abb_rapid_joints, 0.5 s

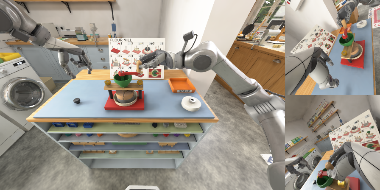R joints 61 52 -29 113 -99 48 -95, 548 14 221, -14 93 -34, 99 15 0, 17, tips 15 31 134, 27 65 136, 7 63 135, -11 47 60. L joints 118 96 -92 126 115 -58 10, 525 280 189, 0 1 -100, -72 69 0, 31, tips 13 -18 134, 16 -83 136, 7 -47 80, -11 -44 71. Torso joints 553. Camera 140 2 383, 77 1 -63, 2 -100 0
T_ROB_R: MoveAbsJ [61.4,52.3,-28.7,112.7,-98.6,48.3,-95.0], vmax, fine, tool0;
T_ROB_R: g_MoveTo 17.1;
T_ROB_R: Set_thumb [15.3,30.9,134.0];
T_ROB_R: Set_index [26.7,65.2,135.6];
T_ROB_R: Set_middle [6.8,63.2,135.2];
T_ROB_R: Set_ring [-10.7,46.9,60.2];
T_ROB_L: MoveAbsJ [118.3,96.3,-91.5,126.4,114.7,-57.7,10.2], vmax, fine, tool0;
T_ROB_L: g_MoveTo 30.7;
T_ROB_L: Set_thumb [13.2,-18.1,134.2];
T_ROB_L: Set_index [16.5,-82.8,136.0];
T_ROB_L: Set_middle [6.9,-47.2,80.2];
T_ROB_L: Set_ring [-10.6,-43.7,71.4];
Set_torso [553.3];

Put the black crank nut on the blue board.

T_ROB_R: MoveAbsJ [61.4,52.2,-28.7,112.7,-98.7,48.3,-95.0], vmax, fine, tool0;
T_ROB_R: g_MoveTo 2.3;
T_ROB_R: Set_thumb [12.3,41.9,131.0];
T_ROB_R: Set_index [25.3,60.2,133.8];
T_ROB_R: Set_middle [6.2,59.1,133.3];
T_ROB_R: Set_ring [-10.6,46.2,60.5];
T_ROB_L: MoveAbsJ [120.7,92.2,-88.4,123.4,117.7,-60.7,12.1], vmax, fine, tool0;
T_ROB_L: g_MoveTo 30.4;
T_ROB_L: Set_thumb [13.5,-18.1,134.3];
T_ROB_L: Set_middle [6.9,-47.2,80.3];
T_ROB_L: Set_ring [-10.6,-43.7,71.5];
